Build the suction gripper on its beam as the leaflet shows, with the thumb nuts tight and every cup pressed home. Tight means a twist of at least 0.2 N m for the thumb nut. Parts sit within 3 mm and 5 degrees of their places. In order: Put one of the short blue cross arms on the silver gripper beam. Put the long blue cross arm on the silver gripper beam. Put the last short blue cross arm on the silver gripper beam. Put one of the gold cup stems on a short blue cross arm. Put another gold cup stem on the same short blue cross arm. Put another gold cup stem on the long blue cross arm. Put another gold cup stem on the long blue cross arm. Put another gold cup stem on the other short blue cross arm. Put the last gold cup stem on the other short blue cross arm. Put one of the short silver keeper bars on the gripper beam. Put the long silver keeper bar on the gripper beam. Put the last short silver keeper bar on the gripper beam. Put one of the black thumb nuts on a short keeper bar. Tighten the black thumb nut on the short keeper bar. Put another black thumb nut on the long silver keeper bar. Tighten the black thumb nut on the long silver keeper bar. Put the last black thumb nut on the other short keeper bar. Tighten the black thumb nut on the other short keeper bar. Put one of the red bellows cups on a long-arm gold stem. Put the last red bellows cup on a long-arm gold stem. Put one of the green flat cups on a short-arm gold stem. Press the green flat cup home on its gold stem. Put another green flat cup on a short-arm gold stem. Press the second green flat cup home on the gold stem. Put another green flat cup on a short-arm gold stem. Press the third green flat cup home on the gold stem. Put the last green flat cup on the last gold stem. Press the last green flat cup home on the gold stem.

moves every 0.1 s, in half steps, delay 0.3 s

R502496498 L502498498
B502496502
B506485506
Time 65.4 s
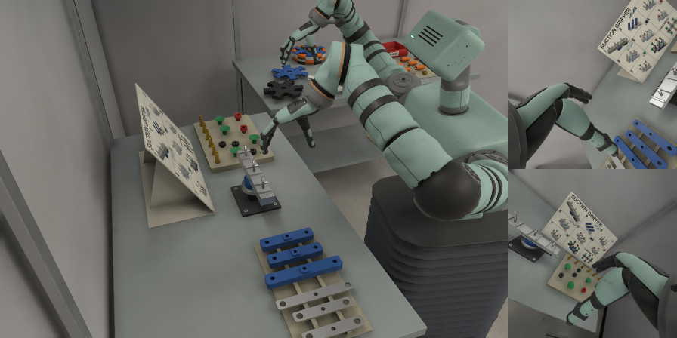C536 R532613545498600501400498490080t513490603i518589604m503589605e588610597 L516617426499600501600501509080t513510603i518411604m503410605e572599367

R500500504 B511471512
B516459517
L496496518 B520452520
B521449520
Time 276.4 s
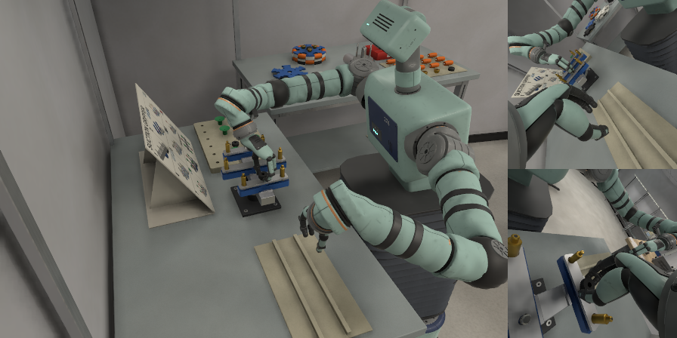C536 R502661459497600496574500432019t513524605i519555605m503555606e515638539 L528658399500600501531501405036t513485604i518436605m503437605e600643370

R502500500500526500500
R502500500500532500500
R500500500500534500500
R500500500500536498500
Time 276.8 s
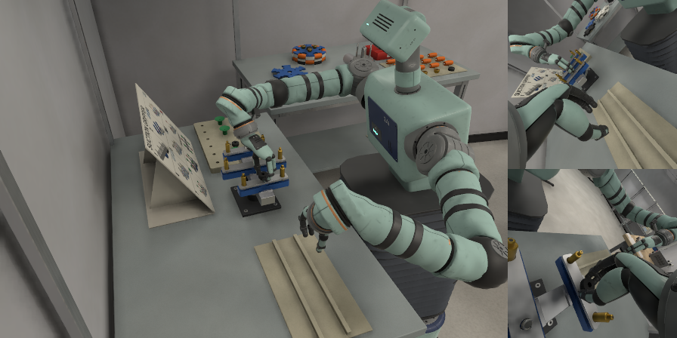C536 R501661460497600497565500424019t512524605i519555605m503555606e514638541 L528658399500600501531501405036t513485604i518436605m503437605e600643370

R500500500498536498500
R500500502498536498500
R500500502500536500500t499503499m501499499
R500500500500536500500t500504499i499495498m501498498
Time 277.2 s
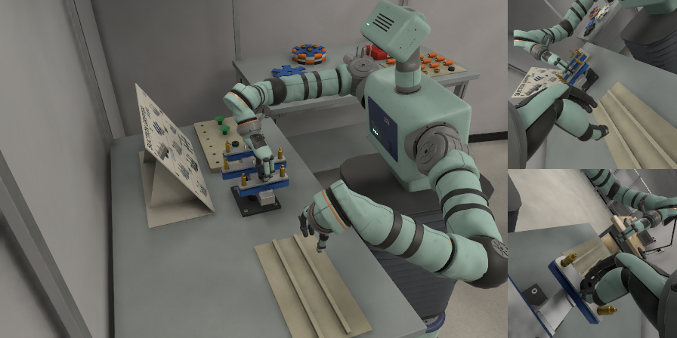C536 R501661460497600498546499411019t512524605i519555605m503556606e513639546 L528658399500600501531501405036t513485604i518436605m503437605e600643370

R500498500500536498500t500506499i499495499m501497498
R498498502498536498500t501509499m500496499
R498498504498536500500t502510498
R498498504500536500500t502512498
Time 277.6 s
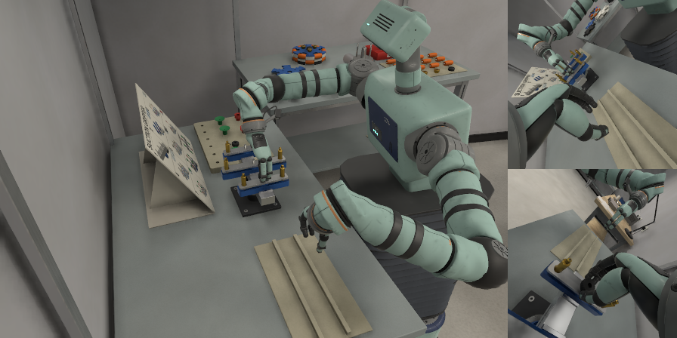C536 R501661460498600498517499402020t511522605i519554605m504555605e512638552 L528659399500600502532501405036t513485604i518436605m503437605e600643370

R500500502500536498500
R500500502498536500500
R500500502498536500500
R500500502500536500500
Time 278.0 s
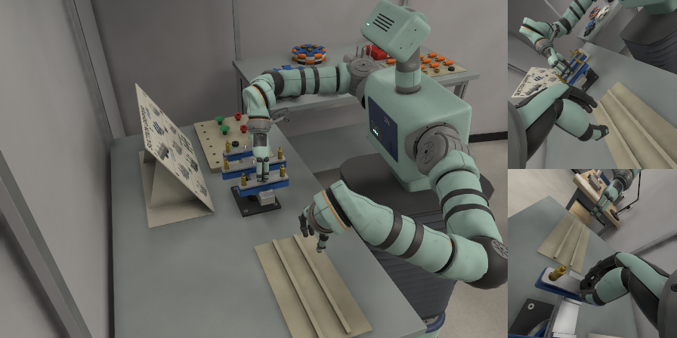C536 R500661461498600499494498400019t512523605i519555606m504555605e512636554 L528658399500600501531501405036t513485604i518436605m503437605e600643370

R500500502500536500500
R500500502500536500500
R500500502500536500500
R500498502500536502500
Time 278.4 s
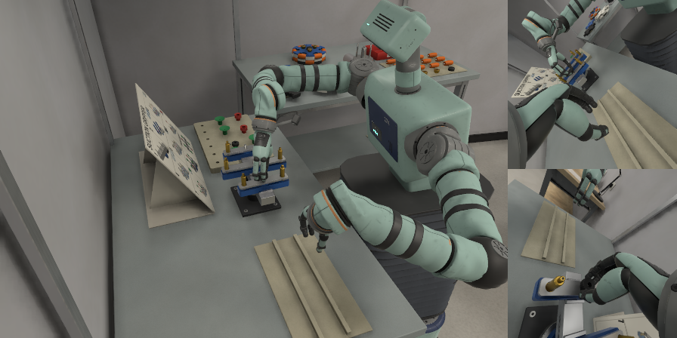C536 R500661462498600499467498406019t512523605i519555606m503555605e512632556 L528658399500600501531501405036t513485604i518436605m503437605e600643370

R500500502500534502500
R498500502500536500500
R500498502500536500500
R500500502500536500500
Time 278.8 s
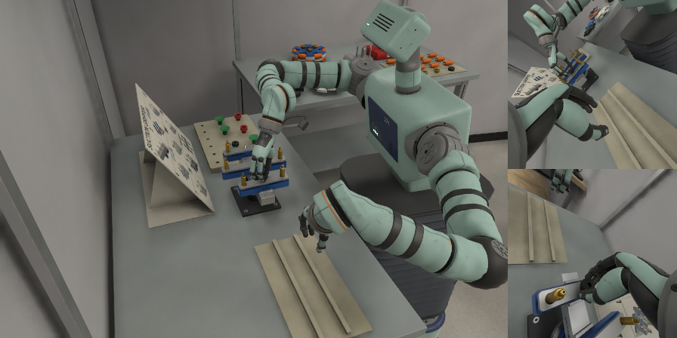C536 R501661462497600499443498418019t512523605i519555606m503555605e512627555 L528659399500600501531501405036t513485604i518436605m503437605e600643370

R500500502500536500500
R500498502500536500500
R500500502500536502500
R500500502500534502500
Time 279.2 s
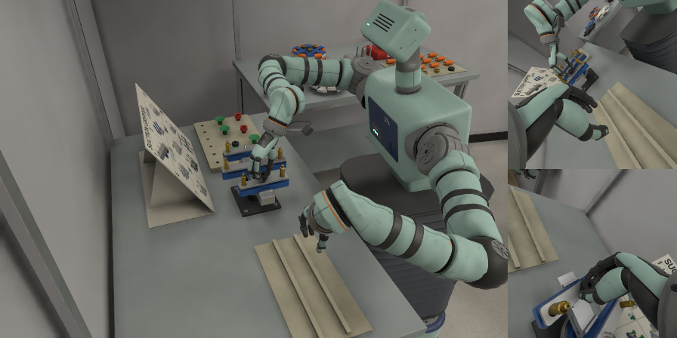C536 R501661463497600500421498439019t512523605i519555606m503554605e513620550 L528659399500600501531501405036t513485604i518436605m503437605e600643370

R500498502500534500500
R500498502500536500500
R500498504500536500500
R500498504500536500500
